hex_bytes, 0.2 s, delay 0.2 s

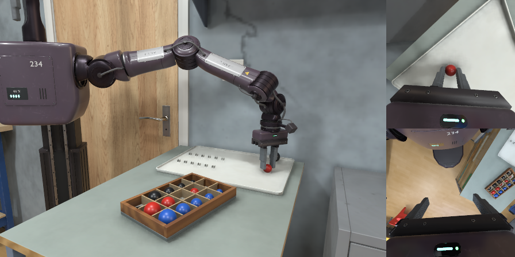R -500 -134 699, 0 100 0, 99 0 10, 110. L 255 306 857, 0 100 0, -93 0 -37, 28. Base. Camera 336, 0 21 98, 100 -1 0

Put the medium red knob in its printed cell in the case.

80080080080080080000080380A800800800800FFF800800800
